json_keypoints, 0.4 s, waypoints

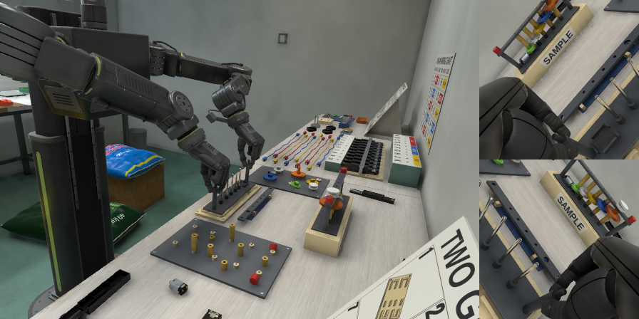R 506 -95 73, 0 0 -100, 95 32 -1, 1, tips 13 30 104, 13 49 105, 5 38 52, -9 36 47, -18 35 42. L 506 97 76, 0 0 -100, -98 19 0, 1, tips 13 -28 104, 14 -46 106, 5 -38 52, -9 -36 47, -18 -35 43. Base. Camera 829 -677 377, -39 86 -33, 90 43 6
{"right": {"points": [506.3, -94.4, 192.9, 496.0, -98.1, 73.0, 515.5, -91.5, 72.9], "thumb": [13.1, 30.4, 104.2], "index": [13.2, 49.2, 105.4], "middle": [5.4, 37.9, 52.4], "ring": [-8.6, 36.0, 47.0], "little": [-18.3, 35.2, 42.4]}, "left": {"points": [505.7, 96.6, 195.6, 495.3, 98.7, 75.6, 516.3, 94.7, 75.6], "thumb": [13.0, -28.1, 104.2], "index": [13.5, -46.4, 105.6], "middle": [5.3, -37.6, 52.4], "ring": [-8.9, -36.4, 46.7], "little": [-18.5, -35.2, 43.0]}, "base": [0.0, 0.0, 0.000]}

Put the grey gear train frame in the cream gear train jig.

{"right": {"points": [507.0, -94.9, 187.4, 497.1, -98.5, 67.4, 516.0, -92.0, 67.3], "thumb": [13.1, 39.2, 101.2], "index": [14.5, 39.9, 102.2], "middle": [5.4, 38.0, 52.3], "ring": [-8.9, 35.4, 46.9], "little": [-18.0, 35.2, 42.3]}, "left": {"points": [506.2, 96.9, 190.0, 496.5, 98.8, 70.0, 516.2, 95.1, 70.0], "thumb": [14.2, -37.3, 101.3], "index": [14.9, -37.2, 102.3], "middle": [5.3, -37.8, 53.1], "ring": [-9.1, -36.6, 46.3], "little": [-17.9, -34.4, 43.1]}, "base": [0.0, -0.1, 0.000]}
